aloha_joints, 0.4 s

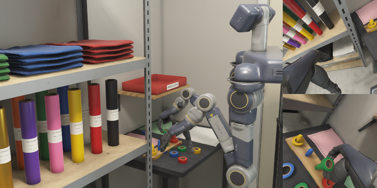R joints 32 14 -9 107 15 -86 -19, 469 -318 863, 0 0 -100, 100 0 0, 39, tips 15 19 124, 24 73 125, 6 72 125, -10 42 56, -22 41 51. L joints -23 4 1 143 -14 -111 12, 334 140 946, 0 0 -100, -100 0 0, 96, tips 15 12 123, 21 -106 124, 4 -106 125, -13 -107 122, -28 -104 102. Torso joints 573. Base. Camera 116 1487 1490, 26 -94 -22, -97 -26 -2
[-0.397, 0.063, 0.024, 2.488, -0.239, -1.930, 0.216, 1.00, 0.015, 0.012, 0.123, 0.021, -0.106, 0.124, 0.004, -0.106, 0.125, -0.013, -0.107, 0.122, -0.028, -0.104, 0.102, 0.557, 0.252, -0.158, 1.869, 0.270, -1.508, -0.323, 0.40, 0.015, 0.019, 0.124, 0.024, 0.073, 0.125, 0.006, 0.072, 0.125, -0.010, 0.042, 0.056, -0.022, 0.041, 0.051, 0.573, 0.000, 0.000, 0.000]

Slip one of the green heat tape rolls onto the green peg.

[-0.397, 0.062, 0.024, 2.488, -0.238, -1.929, 0.216, 1.00, 0.015, 0.012, 0.123, 0.021, -0.106, 0.124, 0.004, -0.106, 0.125, -0.013, -0.107, 0.122, -0.028, -0.104, 0.102, 0.544, 0.227, -0.166, 1.878, 0.258, -1.490, -0.309, 0.25, 0.017, 0.037, 0.120, 0.023, 0.064, 0.123, 0.006, 0.064, 0.123, -0.011, 0.042, 0.057, -0.021, 0.041, 0.051, 0.573, 0.000, 0.000, 0.000]
